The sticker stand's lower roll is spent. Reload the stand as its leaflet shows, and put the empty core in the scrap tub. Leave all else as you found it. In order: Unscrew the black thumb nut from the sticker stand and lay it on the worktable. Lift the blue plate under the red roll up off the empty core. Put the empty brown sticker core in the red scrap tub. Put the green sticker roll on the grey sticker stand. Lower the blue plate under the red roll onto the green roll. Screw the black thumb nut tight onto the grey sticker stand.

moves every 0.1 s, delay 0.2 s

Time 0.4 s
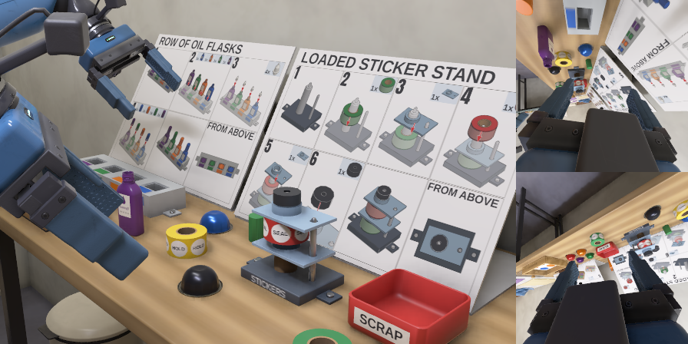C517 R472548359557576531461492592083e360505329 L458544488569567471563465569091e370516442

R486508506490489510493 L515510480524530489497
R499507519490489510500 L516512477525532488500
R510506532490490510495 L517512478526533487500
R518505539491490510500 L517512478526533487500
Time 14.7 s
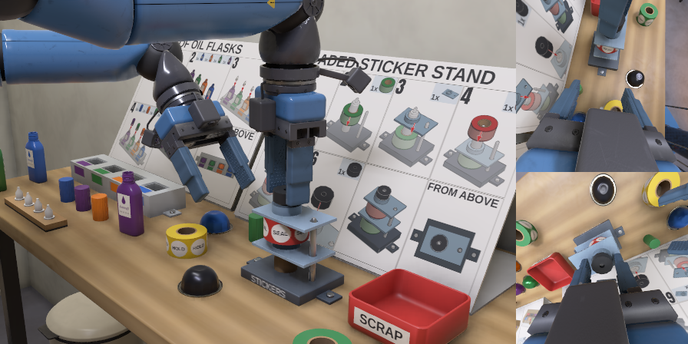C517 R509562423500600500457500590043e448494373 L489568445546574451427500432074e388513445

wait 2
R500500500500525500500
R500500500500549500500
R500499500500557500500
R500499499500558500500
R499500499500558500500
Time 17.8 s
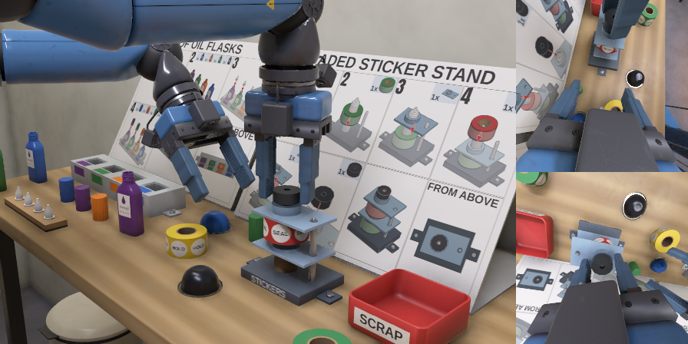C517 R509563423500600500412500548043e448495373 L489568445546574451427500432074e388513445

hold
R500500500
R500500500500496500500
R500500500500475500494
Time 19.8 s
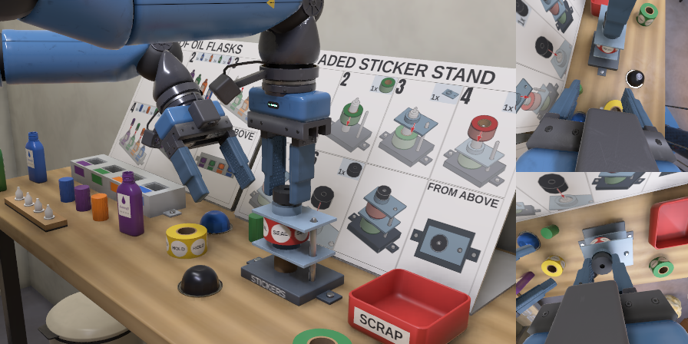C517 R509562423500600500575500434034e448494373 L489568445546574451427500432074e388513445

R500499500500442500500
R500499500500442500500
R500499500500442500500
R500499500500442500500
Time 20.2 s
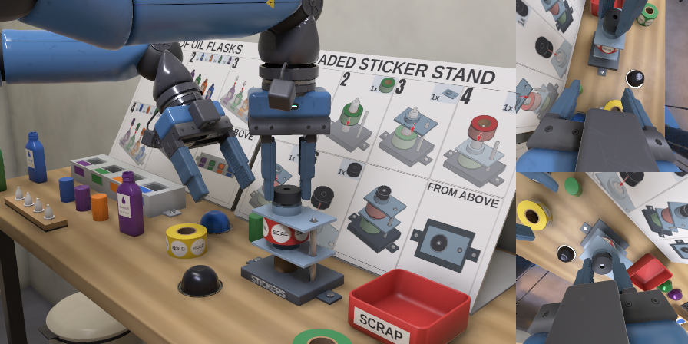C517 R509562423500600500599500517034e448495373 L489568445546574451427500432074e388513445

R500499500500442500500
R500499500500442500500
R500500500500442500500
R500500500500442500500
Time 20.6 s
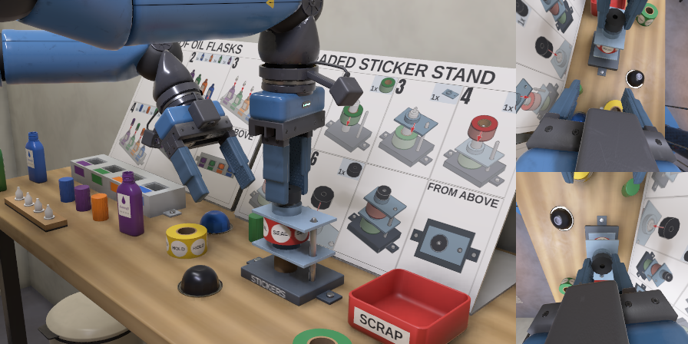C517 R509562423500600500549500587034e448495373 L489568445546574451427500432074e388513445

R500500500500446500514
R500500500500466500509
hold
hold
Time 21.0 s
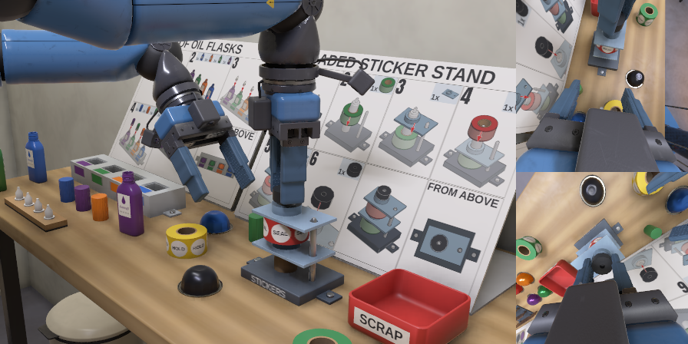C517 R509562423500600500466500594034e448495373 L489568445546574451427500432074e388513445

hold
hold
hold
hold
R500499500500524500500
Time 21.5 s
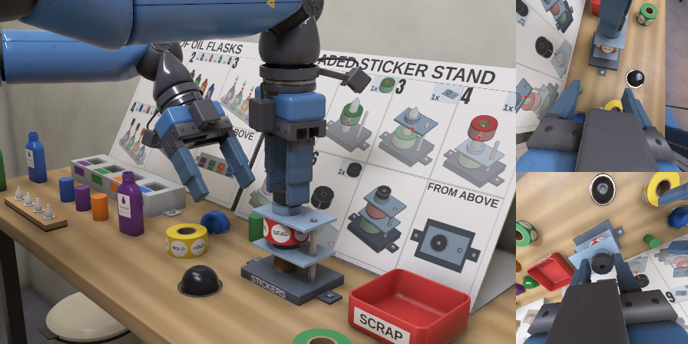C517 R509562423500600500457500590043e448495373 L489568445546574451427500432074e388513445

R500500500500549500500
R500500500500557500500
R500499500500558500500
R500499500500558500500
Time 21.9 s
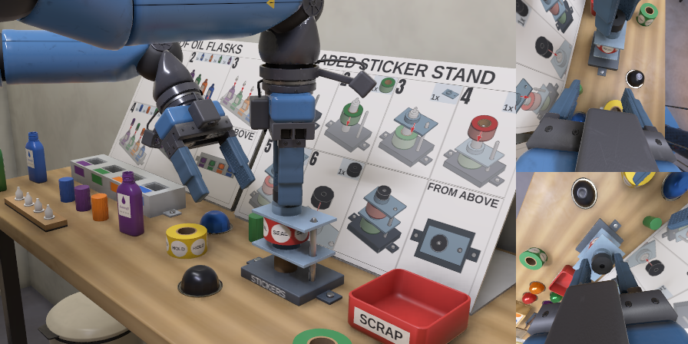C517 R509562423500600500492500600043e448495373 L489568445546574451427500432074e388513445

R499500500500558500500
R499500500500558500500
R500500500500558500500
R500499500500558500500
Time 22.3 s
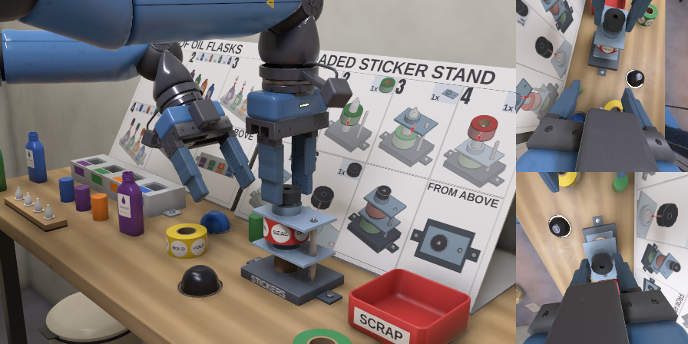C517 R509562423500600500579500561043e448495373 L489568445546574451427500432074e388513445

R500499500500557500500
R499500500500557500500
R499500500500558500500
R500500500500558500500
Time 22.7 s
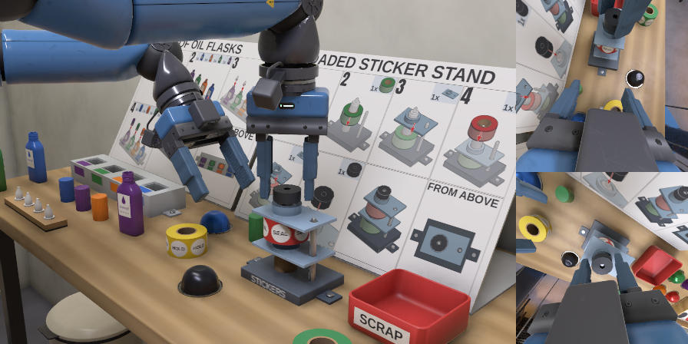C517 R509562423500600500599500488043e448495373 L489568445546574451427500432074e388513445

R500500500500558500500
R500499500500558500500
R500499500500558500500
R500500500501558500500
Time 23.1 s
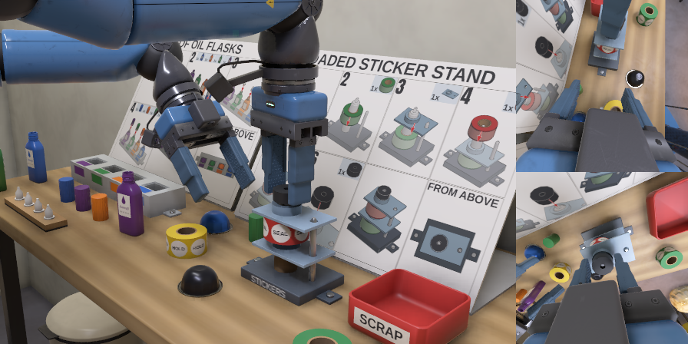C517 R509562423500600499544499410043e448494373 L489568445546574451427500432074e388513445

R500500499501558500500
R500500499500558500500
R499500500500558500500
R499499501500558500500
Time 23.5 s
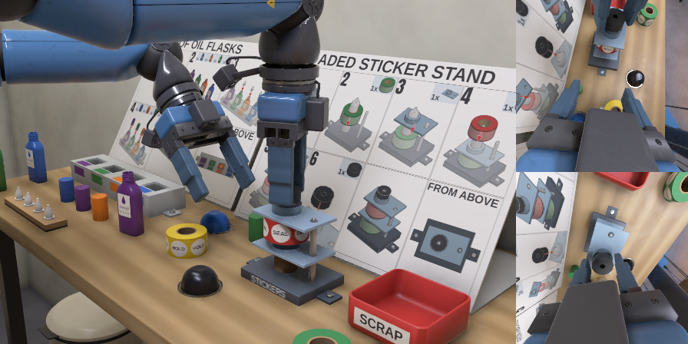C517 R509562423500600500458500409043e448495373 L489568445546574451427500432074e388513445

R500499500500558500500
R500500500500558500500
R500500500500558500500
R500499500500558500500
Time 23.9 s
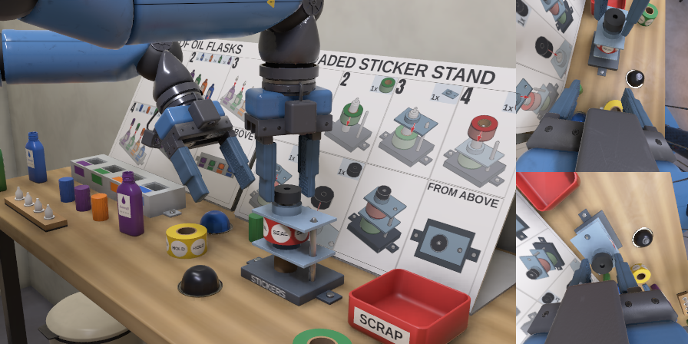C517 R509562423500600500406500465043e448494373 L489568445546574451427500432074e388513445

R500499499500554500487
R500500499500533500500
R500500500500511500500
hold
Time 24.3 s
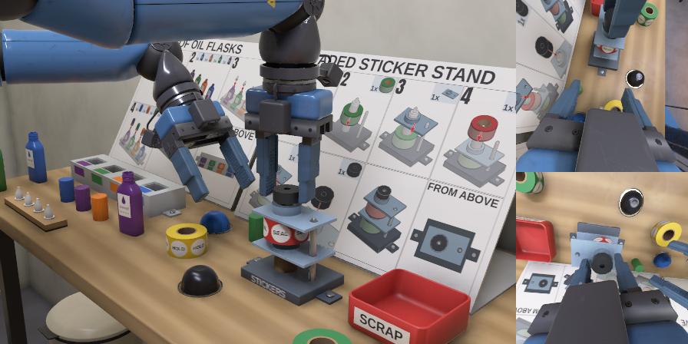C517 R509562423500600500415500553043e448494373 L489568445546574451427500432074e388513445

hold
hold
R499500500500496500500
R499500500500475500494
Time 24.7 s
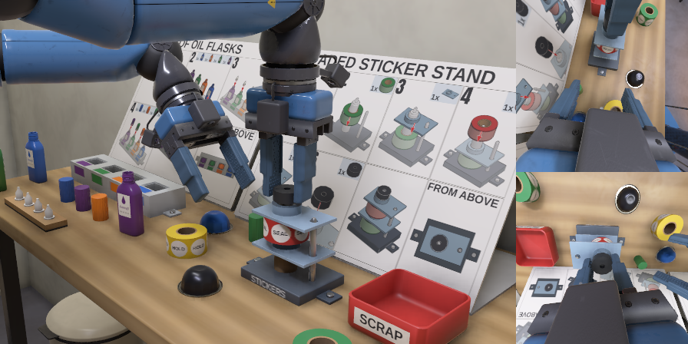C517 R509562423500600500418500557034e448494373 L489568445546574451427500432074e388513445

R499500500500453500500
R499500500500444500500
R500500500500443500500
R500500500500442500500
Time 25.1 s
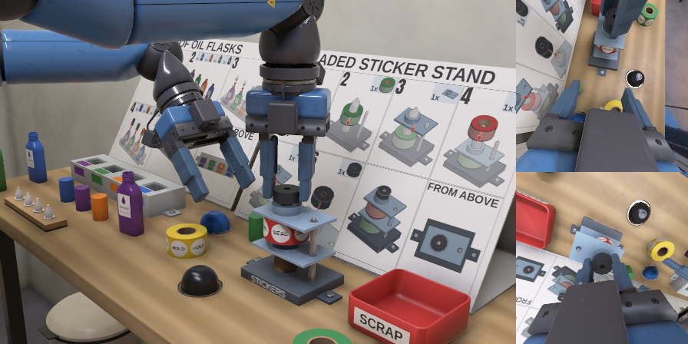C517 R509562423500600500401500512034e448494373 L489568445546574451427500432074e388513445

R500500500500442500500
R500500500500442500500
R500500500500442500500
R500500500500442500500
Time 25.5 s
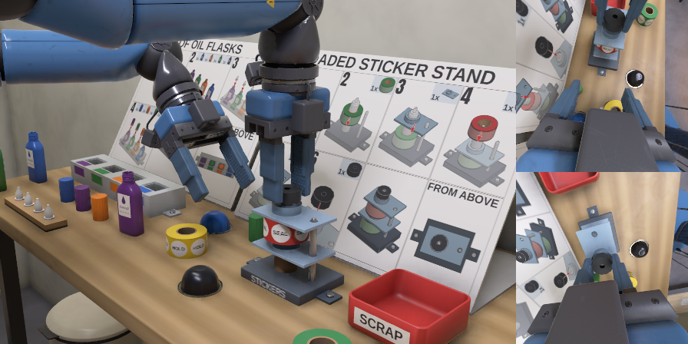C517 R509562423500600500420500439034e448494373 L489568445546574451427500432074e388513445

R500500500500442500500
R500500500500442500500
R500500500500442500500
R499500500500442500500
